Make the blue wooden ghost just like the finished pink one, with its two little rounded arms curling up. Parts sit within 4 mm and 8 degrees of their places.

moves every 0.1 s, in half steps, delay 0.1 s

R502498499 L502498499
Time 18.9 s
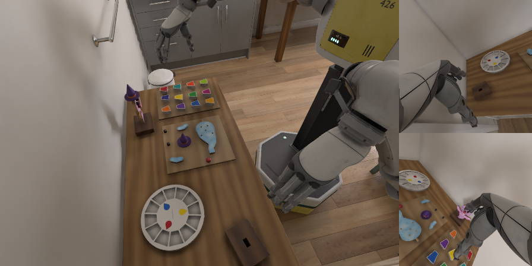C551 R474595425500600500415500447104t509490633i525612635m507613635r489613631e514570520 L546603303500600500585500553104t509510633i525388635m506387635r489387631e624619307

Ri499500500m500498500
R504498500i497500500m499479498r500489501
R504498500i494500500m498453484r499455493
Ri493500500m500443458r499438468 L504498500
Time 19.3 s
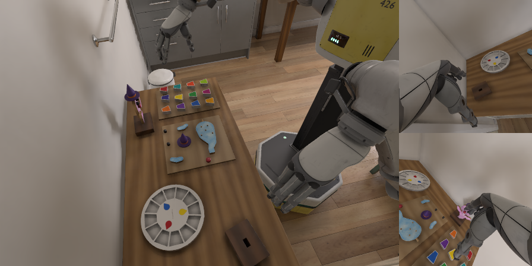C551 R475595425500600500415500447098t509490633i523612635m506597634r489604632e514570520 L546603303500600500585500553104t509510633i525388635m506387635r489387631e624619307

Rm501461455r500450443
Rm502485470r500479452
Rm501497488r501496479
Rm500499493r501500493
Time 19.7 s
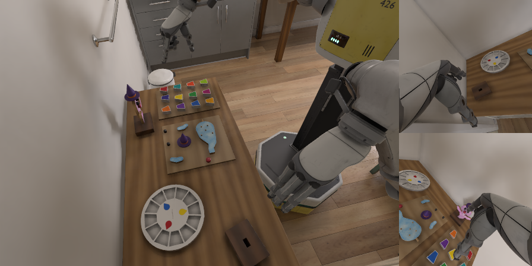C551 R475595425500600500415500447073t509490633i517611635m506547586r488544575e514570520 L546603303500600500585500553104t509510633i525388635m506387635r489387631e624619307

Rt500502501i499500500m500500495r501500497
R501502497t501506501i500496501
R497510493500504500500t502509501i500493501
R490522485500506500500t502510500i500491500
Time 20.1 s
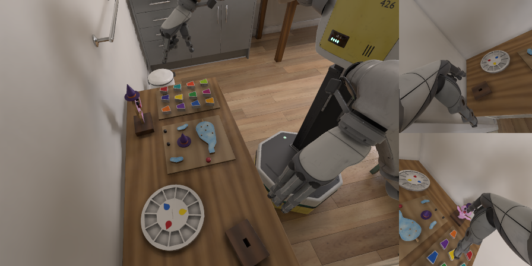C551 R474595425500600500415500447068t509493634i516607636m507547580r489543572e514570520 L546603303500600500585500553104t509510633i525388635m506387635r489387631e624619307

R484534476500510500500i500491499
R479546472501512502500i500491499
R475556467501514502500t501502499i500490500
R471560462501516502500t501506500i500490500
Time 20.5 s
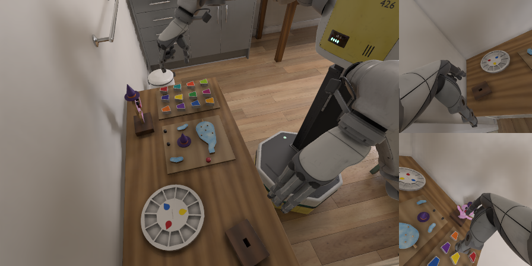C551 R470604420500600500411501454052t511502634i516595635m507547580r489543572e512574515 L546603303500600500585500553104t509510633i525388635m506387635r489387631e624619307

R469562458499518503500t502509500i500489500
R470562456499518503500t502510500i500489500
R474562459499516503500t502510500i500489500e491542443
R474562461501516502500t502510500i500491500
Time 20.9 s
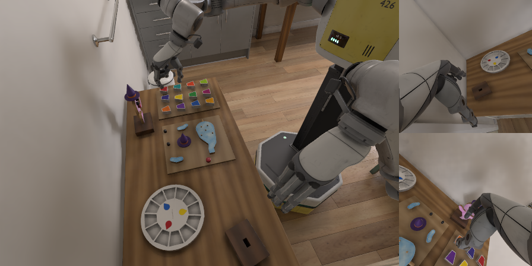C551 R463617411500600500406501465035t512513634i516580635m507547580r489543572e509581505 L546603303500600500585500553104t509510633i525388635m506387635r489387631e624619307

R472562461501516502500t502508500i500496500
R471562462499516503500t501508500i499497500
R471564464499514503500t501508500
R475568469499510503500t500509498i501487497m500500499r500500499
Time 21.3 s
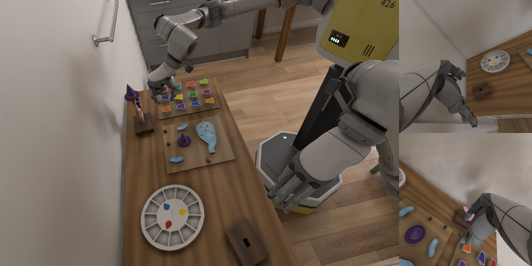C551 R457631403501600500403501476020t514524634i516574635m507547580r489543572e508588494 L546603303500600500585500553104t509510633i525388635m506387635r489387631e624619307

R483572477t500499500i500499500m500500501r500500499e507542461
R490572485t500500501m500500501r500500501
R492564490t500505500i501497500m500501500r500501500
R495548491t502520495i503481494m500500497r500500497 L503498501
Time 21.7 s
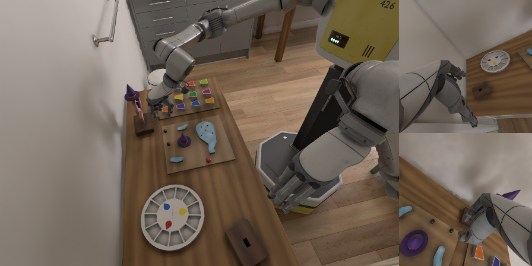C551 R453646398500600500402500479016t515527634i516571635m507547581r489543571e509596487 L546603303500600500585500553104t509510633i525388635m506387635r489387631e624619307

R498534494t500501500i500502500m499500500r500499500
R501518497t499493501i498510502m500500501r500499501
Rr500500502
Rt499496501
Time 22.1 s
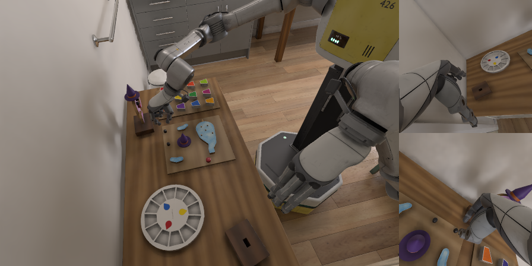C551 R452653397500600500402500479012t515531633i517570635m507547580r489543571e510599485 L546603303500600500585500553104t509510633i525388635m506387635r489387631e624619307

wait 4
R503496501
hold
R503496501
hold
hold
R503502501t500502500i500499500
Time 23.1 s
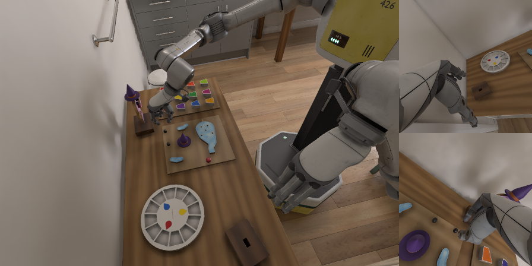C551 R452653397500600500402500479015t515529634i516572635m507547580r489543572e510599485 L546603303500600500585500553104t509510633i525388635m506387635r489387631e624619307

R503508501t500505499i500497499r500500499
R503518501t501511498i501491498m500500497r500500497
R501524502t500501500i500501500m500499500r500501500
R501530502t500505499i501496499m500500499r500500499
